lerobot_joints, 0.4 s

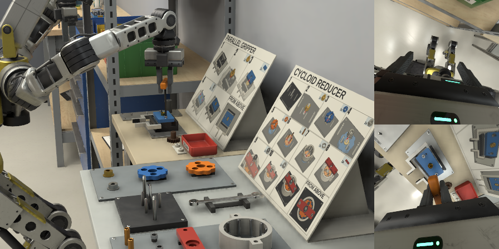R joints 145 55 -129 83 -63 102 141, 434 -376 137, 0 0 -100, 86 -50 0, 17. L joints 127 33 -68 108 138 -115 92, 255 114 224, 0 0 -100, 0 -100 0, 110. Torso joints 240. Base. Camera -194 -2085 584, 36 89 -29, 92 -38 -1
{"right_j1.pos": 144.5, "right_j2.pos": 55.2, "right_j3.pos": -128.5, "right_j4.pos": 83.1, "right_j5.pos": -63.2, "right_j6.pos": 102.4, "right_j7.pos": 140.8, "right_grip.pos": 16, "left_j1.pos": 127.4, "left_j2.pos": 33.0, "left_j3.pos": -67.9, "left_j4.pos": 107.6, "left_j5.pos": 137.5, "left_j6.pos": -115.0, "left_j7.pos": 92.3, "left_grip.pos": 100, "t1.pos": 239.6, "forward.pos": 0.0, "left.pos": 0.0, "turn_left.pos": 0.0}

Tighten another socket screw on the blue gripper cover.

{"right_j1.pos": 144.7, "right_j2.pos": 55.0, "right_j3.pos": -128.2, "right_j4.pos": 82.5, "right_j5.pos": -62.9, "right_j6.pos": 103.2, "right_j7.pos": 140.2, "right_grip.pos": 0, "left_j1.pos": 127.4, "left_j2.pos": 33.0, "left_j3.pos": -67.9, "left_j4.pos": 107.5, "left_j5.pos": 137.6, "left_j6.pos": -115.1, "left_j7.pos": 92.4, "left_grip.pos": 100, "t1.pos": 239.5, "forward.pos": -0.2, "left.pos": 0.1, "turn_left.pos": 0.0}
